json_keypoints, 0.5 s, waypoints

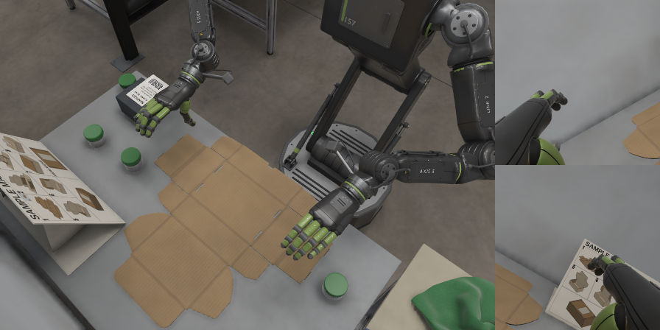R 636 -223 958, 56 17 -81, 83 -1 56, 96, tips 15 -36 106, 21 129 107, 4 130 108, -13 131 105, -31 125 83. L 642 210 965, 56 -17 -81, -82 0 -57, 96, tips 15 36 106, 21 -130 107, 4 -130 108, -13 -131 104, -31 -125 83. Base. Camera 959 356 1801, -38 -36 -85, -66 75 -2
{"right": {"points": [569.0, -243.0, 1055.2, 587.8, -222.2, 924.9, 683.7, -223.2, 990.3], "thumb": [15.3, -36.3, 106.3], "index": [21.0, 129.4, 106.8], "middle": [3.8, 130.2, 107.9], "ring": [-12.7, 131.2, 104.5], "little": [-30.7, 125.2, 83.2]}, "left": {"points": [574.6, 231.1, 1062.1, 594.6, 210.1, 932.0, 689.8, 210.5, 998.3], "thumb": [15.4, 36.3, 106.5], "index": [21.0, -129.7, 106.7], "middle": [3.9, -130.4, 108.3], "ring": [-12.7, -130.9, 104.4], "little": [-30.7, -125.2, 83.2]}, "base": [0.0, 0.0, 0.000]}

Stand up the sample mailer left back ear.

{"right": {"points": [606.5, -242.6, 1015.9, 625.8, -222.5, 885.5, 721.4, -222.7, 951.3], "thumb": [15.3, -23.8, 116.4], "index": [21.0, 117.4, 116.8], "middle": [3.8, 116.8, 118.8], "ring": [-12.6, 116.3, 115.9], "little": [-27.9, 113.8, 95.4]}, "left": {"points": [612.6, 231.5, 1021.8, 632.7, 210.4, 891.8, 727.9, 210.9, 958.1], "thumb": [15.4, 23.7, 116.6], "index": [21.0, -116.4, 117.6], "middle": [3.9, -116.7, 119.3], "ring": [-12.7, -117.0, 115.3], "little": [-27.8, -113.8, 95.4]}}
